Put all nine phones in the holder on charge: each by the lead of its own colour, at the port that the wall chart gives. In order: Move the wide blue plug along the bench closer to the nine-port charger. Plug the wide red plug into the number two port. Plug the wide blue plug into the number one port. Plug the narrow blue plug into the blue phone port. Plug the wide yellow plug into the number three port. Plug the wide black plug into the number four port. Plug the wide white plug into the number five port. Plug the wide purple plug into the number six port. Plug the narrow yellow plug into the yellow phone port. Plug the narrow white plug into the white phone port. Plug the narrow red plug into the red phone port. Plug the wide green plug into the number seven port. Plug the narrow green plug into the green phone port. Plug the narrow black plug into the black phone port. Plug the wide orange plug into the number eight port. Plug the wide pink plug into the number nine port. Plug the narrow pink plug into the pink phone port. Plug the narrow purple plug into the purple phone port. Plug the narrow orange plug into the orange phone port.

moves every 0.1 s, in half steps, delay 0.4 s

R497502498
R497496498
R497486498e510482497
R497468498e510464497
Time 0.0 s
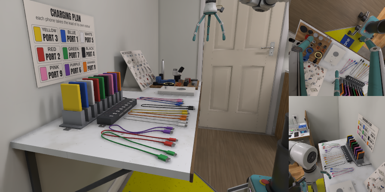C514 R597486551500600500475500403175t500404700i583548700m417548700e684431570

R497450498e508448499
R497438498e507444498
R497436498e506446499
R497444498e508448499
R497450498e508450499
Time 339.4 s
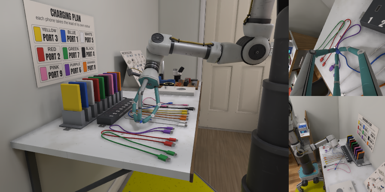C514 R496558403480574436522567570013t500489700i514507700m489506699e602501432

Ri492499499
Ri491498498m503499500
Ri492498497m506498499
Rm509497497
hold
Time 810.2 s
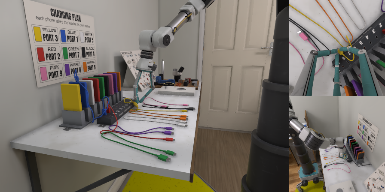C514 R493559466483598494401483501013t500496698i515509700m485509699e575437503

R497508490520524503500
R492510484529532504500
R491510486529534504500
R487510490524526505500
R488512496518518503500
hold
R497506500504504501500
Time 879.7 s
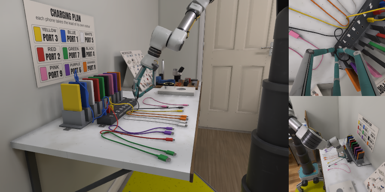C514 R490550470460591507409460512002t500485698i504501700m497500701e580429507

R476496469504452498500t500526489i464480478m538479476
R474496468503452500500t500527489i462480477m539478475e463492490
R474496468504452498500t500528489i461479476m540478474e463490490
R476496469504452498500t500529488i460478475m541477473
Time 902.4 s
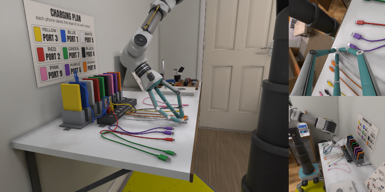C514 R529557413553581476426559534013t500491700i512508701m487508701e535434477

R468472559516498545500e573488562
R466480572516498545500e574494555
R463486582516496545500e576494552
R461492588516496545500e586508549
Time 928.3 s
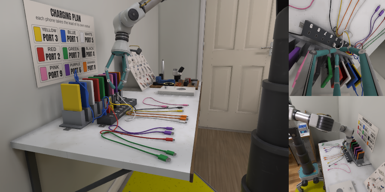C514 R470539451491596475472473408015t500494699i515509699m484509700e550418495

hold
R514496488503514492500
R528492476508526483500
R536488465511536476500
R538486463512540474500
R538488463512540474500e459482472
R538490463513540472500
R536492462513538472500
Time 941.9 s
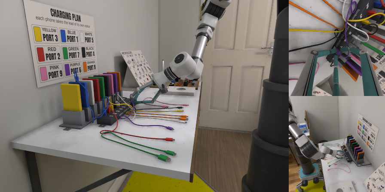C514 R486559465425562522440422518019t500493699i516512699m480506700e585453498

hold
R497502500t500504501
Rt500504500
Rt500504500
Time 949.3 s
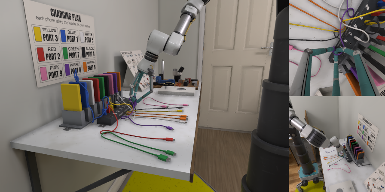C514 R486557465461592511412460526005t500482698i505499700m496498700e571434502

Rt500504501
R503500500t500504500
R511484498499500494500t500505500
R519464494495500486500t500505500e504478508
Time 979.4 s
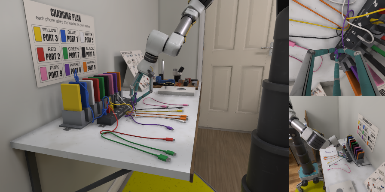C514 R487557466464591521411460522001t500488699i504503700m498501701e571440500

R510458490498470493500t500525490i468481481m533480480
R507450488496458492500t500526489i467480480m535480479
R503458492497454490500t500527489i465479479m536479478
R494470495496454489500t500528488i464479478m537478477
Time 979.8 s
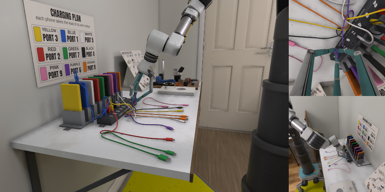C514 R487556466464591520410460520001t500488699i504503700m498502701e571438501

R490480497496454489500t500529487i463478477m538477475
R485486496496454489500t500530487i462477476m539476475e486470502
R484490498497454490500t500531486i461477474m540476473
R484492498496454489500t500532486i460476474m541475472
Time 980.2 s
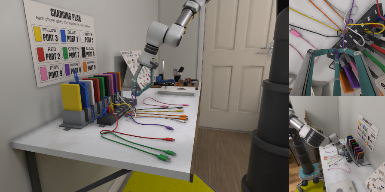C514 R487548463466594507406466494001t500488699i504503700m498502701e573430504

R481494498496454489500t500533485i458475473m542474471e470476493
R480496500496454489500t500534485i457475472m543474470e466482489
R480498500497454490500t500535484i456474471m545473469
R480496500497454490500t500536483i455474469m546472467
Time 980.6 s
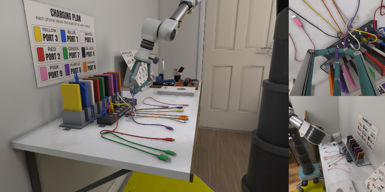C514 R485546462470595498409471472001t500488698i504503700m498503701e571425505

R480498497497452490500i454473468m547472466
R480498497497452490500t500537482i453472467m548471465
R480502497497452490500t500538481i452472466m549470464
R478502496497454490500t500539480i451471464m549470462
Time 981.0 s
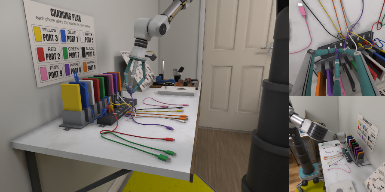C514 R481545462479597487420475446000t500489698i504503700m498503701e566421503

R476504495497454490500
R474508491496454489500
R476512489497454490500t500538481
R474520485497456490500
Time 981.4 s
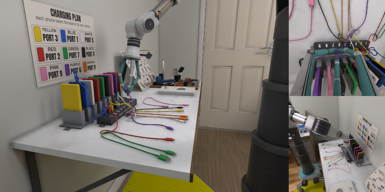C514 R478546461489597481436478426000t500489698i504503700m498503700e557418499

R474524485499458492500
R473528482499460492500e437536438
R478526483499466492500
R486518489499478494500
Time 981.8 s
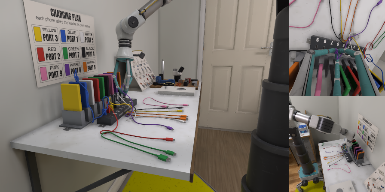C514 R474547459499597477454479413000t500489698i504503700m498503700e548422493

hold
R500502500
hold
hold
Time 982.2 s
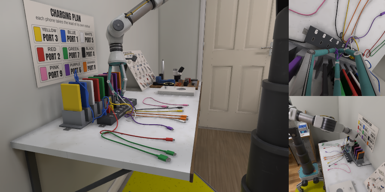C514 R470552456509597477472480406000t500489698i504503700m498503700e539427484

R503506502499506502500
R505510504497510500500
R506512505497516500500
R508512503497516500500
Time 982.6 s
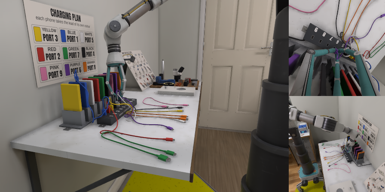C514 R470552456509597477473480406000t500489698i504503700m498503700e539427484

R506510502498512499500
hold
R502502501
hold
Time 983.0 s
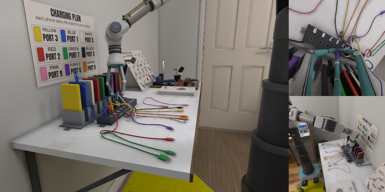C514 R470554456507597475465479409000t500489698i504503700m498503700e540428484

hold
R502502501
R502506501
R503508502
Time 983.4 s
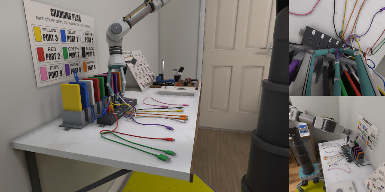C514 R470554456507596474464479409000t500489698i504503700m498503700e540429484

R505510504
R506510502
R504512501
hold
hold
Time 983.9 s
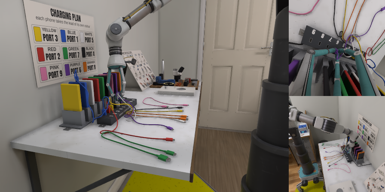C514 R470555457507596474464479409000t500490698i504504700m498503700e540430484

hold
R505506504
R506504505
hold
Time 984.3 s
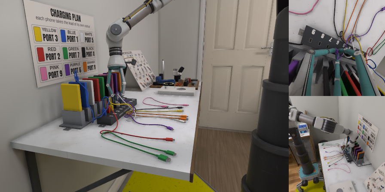C514 R470555456507596474464479409000t500490697i504504700m499504700e540430484

R506506505
R506510505
R506512505
hold
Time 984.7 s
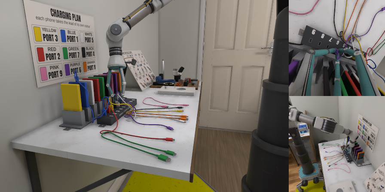C514 R470555457507596474464478409000t500490697i504504700m498504700e540430484

R506512505500500500500
hold
hold
hold
R505504504
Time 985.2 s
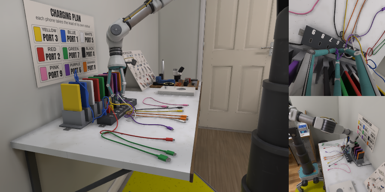C514 R470555457507596474464478409000t500490697i505504700m499504700e540430484

R506500502
R506496502
R505494504
R503494502
R503494502
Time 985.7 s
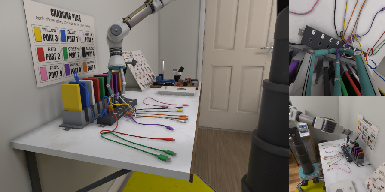C514 R470555457507596474464478409000t500490697i505504700m499504700e540431484

hold
hold
hold
R503502500499506502500e496500495
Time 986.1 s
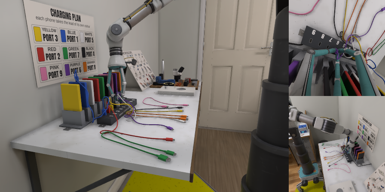C514 R470554457507596474464478409000t500490697i504504700m499504700e541430484

R504502498498512503500e500500500
R504504501498512503500
R505506504499508502500
hold
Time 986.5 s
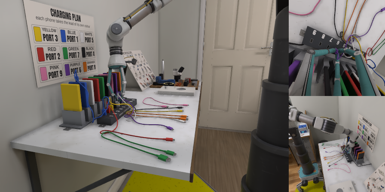C514 R470554457507596474464478409000t500490697i504504700m498504700e541430485

R503506502
hold
hold
R503508502500494497500
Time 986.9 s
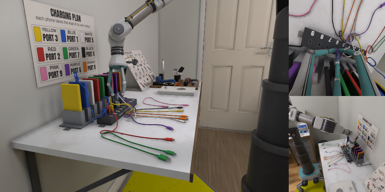C514 R470555457504596473459477412000t500490697i505504700m499504700e542429486

R503512502499488494500
R502514504498486493500
R503516502496488495500
R508514503497498500500
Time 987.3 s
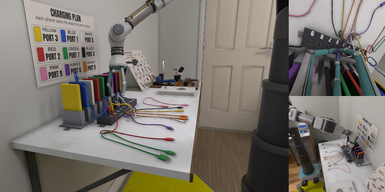C514 R470555457504596473458477412000t500490697i505504700m499504700e541429485

R510512503500508507500
R513510502503518512500
R513510500507522510500e514482521
R510510497509520504500
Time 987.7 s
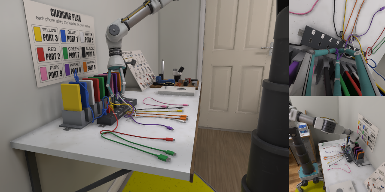C514 R470556457509595471464476410001t500491697i505504700m499504700e539432482

R504510498507516498500
R502510501502504494500
R502510501498492493500
R503510502495486496500
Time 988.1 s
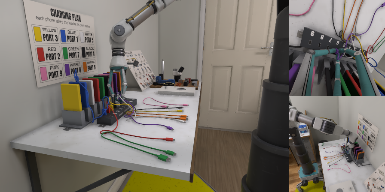C514 R470556457500597474456477414001t500491697i505504700m499504700e543428487

R503510502496488499500
R506510502t500536483
hold
hold
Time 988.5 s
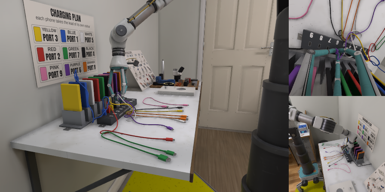C514 R470556457503597474455478413001t500491697i505504700m499505700e541429485

hold
R503512502500496497500
R502516501499492494500
R500518503498490493500
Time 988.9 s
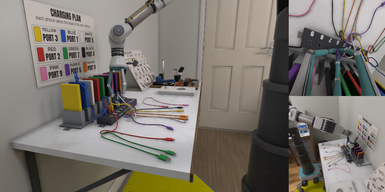C514 R470556457504596473458477412001t500491697i505504700m499505700e541430485

R503520502495492494500
R508520503497498500500
R510518503500506507500
R512518501504510511500
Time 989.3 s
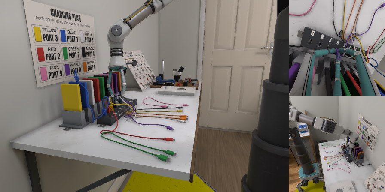C514 R470556457507596472461477411001t500491697i505504700m499505700e539431483

R511512498506514512500
R508510496508512506500
R505510496507510498500
R504512498503502492500
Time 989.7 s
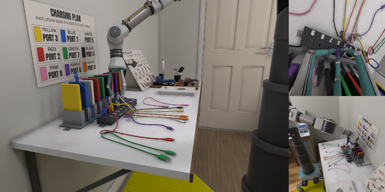C514 R470557457504596472460476412001t500491697i505504700m500505700e541431485

R503512500498494493500e479514474
R504512501495492496500
R506512502496492499500m548468463
hold
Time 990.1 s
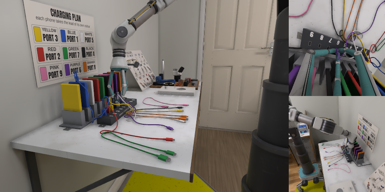C514 R470557457502597475455479413001t500491697i506504700m500505700e542430486

hold
hold
R506514499
R506516499
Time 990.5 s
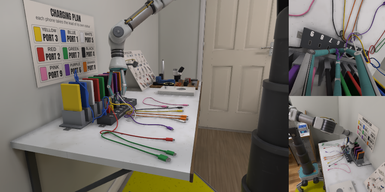C514 R470557457504596473458477412001t500491697i506504700m500505700e541430484

hold
R506518499
hold
hold
R506514499
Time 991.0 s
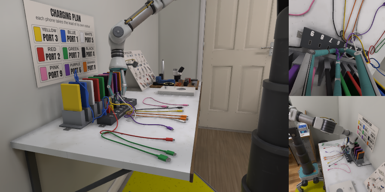C514 R470557457504596473459477412001t500491697i506504700m500505700e540431484

R506510499
R504506501
R504502501
R504500501
R503496502
hold
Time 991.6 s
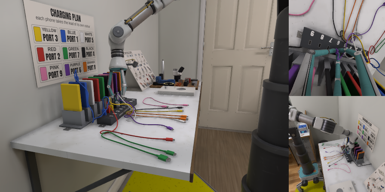C514 R470557457504596473459477412001t500491697i506504700m500505700e541430484

hold
R502500501
R502504501
hold
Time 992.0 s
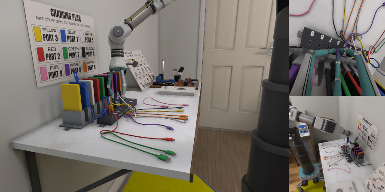C514 R470557457504596473459477412001t500491697i506504700m500505700e541430485

hold
hold
Rt500487500i507503499m493500498
Rt500489499i510505499m488502499
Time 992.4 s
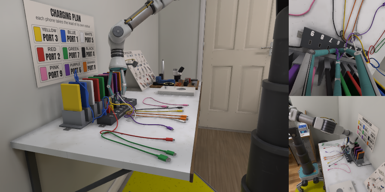C514 R470557457504596473459477412001t500491697i506504700m500505700e541430484

Rt500489498m488503499
Rt500493500m484503501
Rt500500501m484504500
Rt500503502m484504500
Rt500504501m488504500
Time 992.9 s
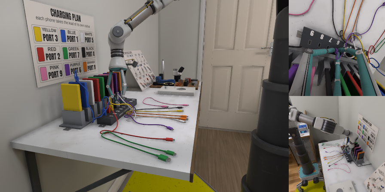C514 R470557457504596473459477412019t500480696i514508699m491507699e541431484

Rm497502501
Rt500501500m509498502
hold
hold
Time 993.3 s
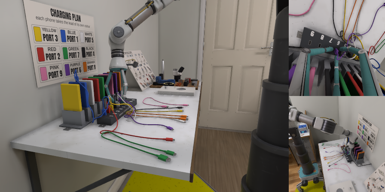C514 R470557457504596474459477412030t500481697i515509699m475512699e541430485

Rm504499500
Rm504499500
Rm504499501
Rm504499501
